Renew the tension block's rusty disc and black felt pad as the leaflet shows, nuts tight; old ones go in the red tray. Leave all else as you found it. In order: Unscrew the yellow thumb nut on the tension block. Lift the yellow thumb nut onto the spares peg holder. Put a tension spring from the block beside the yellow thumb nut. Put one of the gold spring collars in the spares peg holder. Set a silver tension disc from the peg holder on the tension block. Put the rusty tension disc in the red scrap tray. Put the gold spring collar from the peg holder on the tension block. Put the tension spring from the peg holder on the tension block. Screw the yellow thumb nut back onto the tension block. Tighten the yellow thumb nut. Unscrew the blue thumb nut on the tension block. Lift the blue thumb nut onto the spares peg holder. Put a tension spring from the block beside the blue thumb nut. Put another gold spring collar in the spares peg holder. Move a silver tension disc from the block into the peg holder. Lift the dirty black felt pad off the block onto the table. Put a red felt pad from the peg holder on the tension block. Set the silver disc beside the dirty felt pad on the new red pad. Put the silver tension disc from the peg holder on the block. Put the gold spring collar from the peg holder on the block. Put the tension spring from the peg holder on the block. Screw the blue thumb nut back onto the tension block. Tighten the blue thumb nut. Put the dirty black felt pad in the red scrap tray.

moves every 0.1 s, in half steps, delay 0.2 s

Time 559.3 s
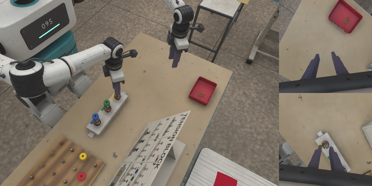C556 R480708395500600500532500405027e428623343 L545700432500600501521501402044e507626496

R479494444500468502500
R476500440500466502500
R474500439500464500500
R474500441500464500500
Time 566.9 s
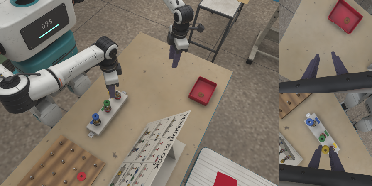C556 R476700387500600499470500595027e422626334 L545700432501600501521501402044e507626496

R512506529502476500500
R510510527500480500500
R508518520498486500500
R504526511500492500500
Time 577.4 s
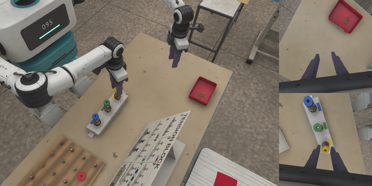C556 R480710396500600500446500584037e429633342 L545700432500600501521501402044e507627496

hold
R500500500500504500500
R500500500500516500500
R500500500500532500500
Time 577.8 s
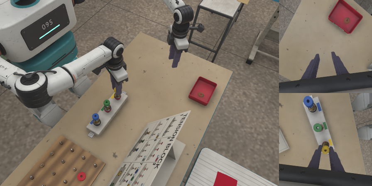C556 R480710396500600500446500584026e429633342 L545700432501600501521501402044e507627496

R500500500500552500500
R500500500500570500500e500488502
R500500500500586500500
R500500500500596500500
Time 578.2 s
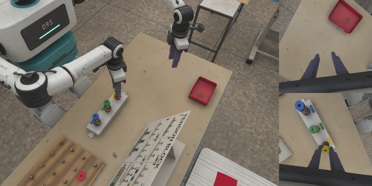C556 R480710396500600500468500595026e429633342 L545700432500600501521501402044e507627497

R500500500500600500500
R500500500500602500500
R500500500500602500500
R500500500500602500500
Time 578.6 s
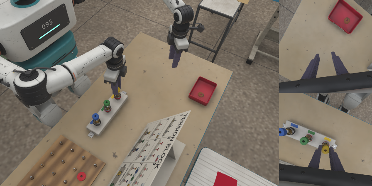C556 R481710396500600500537500593026e429631342 L545700432501600501521501402044e507626496

R500500500500602500500
R500500500500602500500e499482504
R500500500500602500500
R498500498500602500500
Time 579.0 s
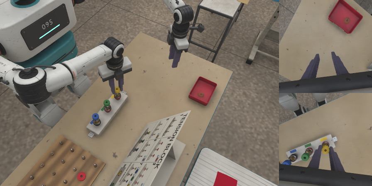C556 R481710396500600500592500540026e429629343 L545700432500600501521501402044e507626496

R498500500500602500500
R498500500500602500500
R500500498500602500500
R500500498500602500500
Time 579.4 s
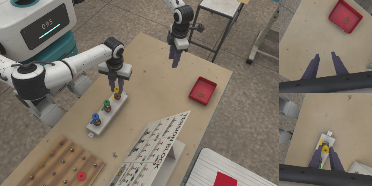C556 R481710396500600500593500464026e429626344 L546700432500600501521501402044e507626497

R500500498500604500500
R498500498500602500500e500478510
R498500498500602500500
R498500498500602502500
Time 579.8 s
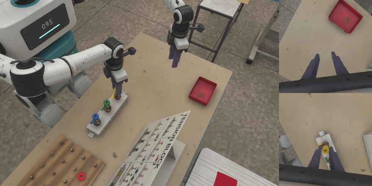C556 R481710395500600500541500409026e429623344 L545700432500600501521501402044e507626497

R498500500500602502500
R500500500500602500500
R500502500500602500500
R500502500500602500500
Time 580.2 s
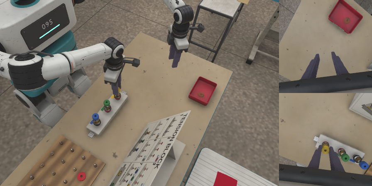C556 R481710395500600500465500406026e429619347 L545700432500600501521501402044e507626497

R500502500500602500500
R498502502500602500500
R498502502500602500500
R498502500500600500500
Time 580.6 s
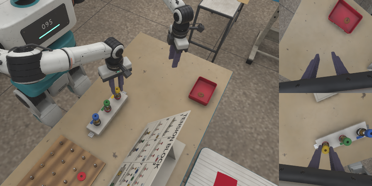C556 R480710395500600500409500458026e428615349 L545700432501600501521501402044e507626496

R500502500500592500500e500476520
R500502500500580500500e500478520
R500502500500560500500
R500502500500540500500
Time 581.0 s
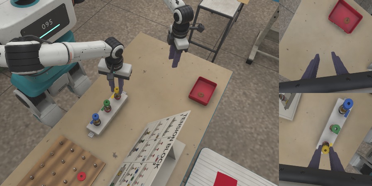C556 R480710396500600500405500531026e428610353 L545700432500600501521501402044e507626496

R500502500500520500500
hold
hold
R500502500500500500514
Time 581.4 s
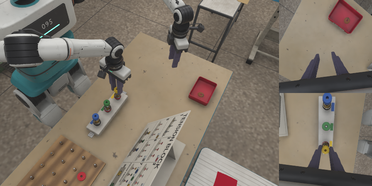C556 R480710396500600500421500561026e428607355 L545700432501600501521501402044e507626496

R500502500500500500511
hold
hold
R502500500500496500500
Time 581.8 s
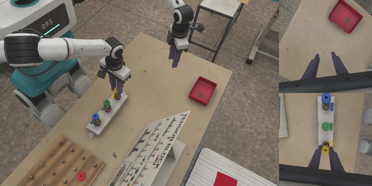C556 R480710396500600500421500562036e428607355 L545700432501600501521501402044e507626496

R502498502500484500500
R500498502500468500500
R500500500500448500500
R500500500500430500500
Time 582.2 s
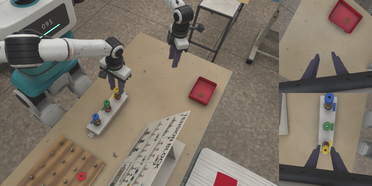C556 R480710396500600500416500554037e428608355 L545700432501600501521501402044e507626497

R500500498500414500500
R500500498500402500500
R500500500500398500500
R500500500500398500500
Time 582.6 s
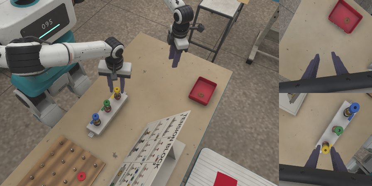C556 R480710395500600500400500500037e428611352 L545700432501600501521501402044e507626497

R500500500500398500500
R500500500500398500500
R500500500500400500500
R500500500500400500500
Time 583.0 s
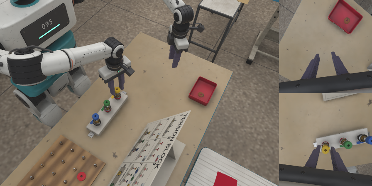C556 R480710395500600500429500429037e429616348 L545700432501600501521501402044e507626497

R500502500500398500500
R500500502500398500500
R500500500500398500500e501512494
R500500500500398500500e501510496
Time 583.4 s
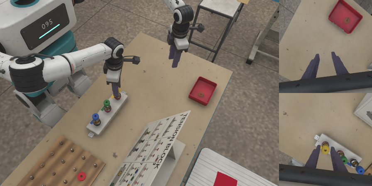C556 R481710395500600500499500400037e429621346 L545700432501600501521501402044e507626497

R500500500500398500500e501514494
R500500500500398500500e501514494
R500500500500398500500e501512496
R500502500500398500500
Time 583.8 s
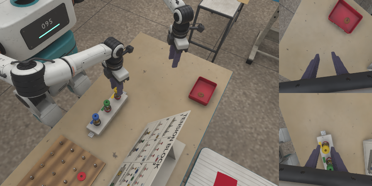C556 R481710395500600500570500428037e429624344 L545700432501600501521500402044e507626496

R500500500500398500500
R500500500500398502500
R500500500500398502500
R500500500500398500500
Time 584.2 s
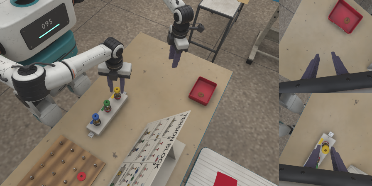C556 R481710396500600500600500498037e429627343 L545700432500600501521501402044e507626496

R500500500500398500500
R500500500500398500500
R500500500500398500500
R500500500500398500500
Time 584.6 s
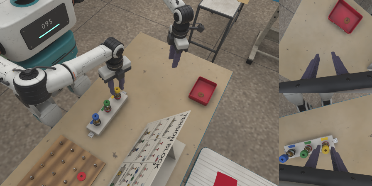C556 R481710396500600500572500569037e429630342 L545700432501600501521501402044e507626496

R500500500500398500500e500502500
R500500498500400500500
R500500500500410500500
R500500500500422500500
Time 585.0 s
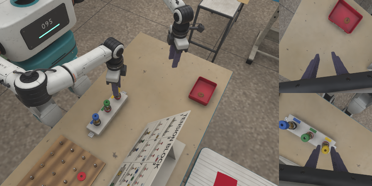C556 R480710396500600500503500600037e429632342 L545700432500600501521501402044e507626496

R500500500500440500500
R500500500500458500500
R500500500500478500500
hold
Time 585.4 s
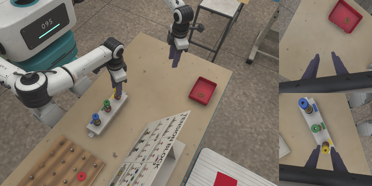C556 R480710396500600500451500587037e429633342 L545700432501600501521501402044e507626497

hold
R500500500498502500478
hold
R500500500500500500500
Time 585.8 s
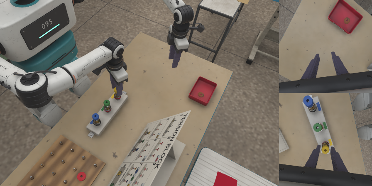C556 R480710396500600500446500584037e429633342 L545700432501600501521501402044e507626497

hold
R500500500500502500500
R500500500500514500500
R500500500500532500500
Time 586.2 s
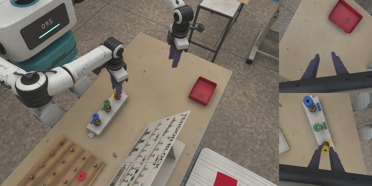C556 R480710396500600500447500585027e429633342 L545700432501600501521501402044e507626497

R500500500500552500500
R500500500500570500500
R500500500500586500500
R500500500500596500500e500488502
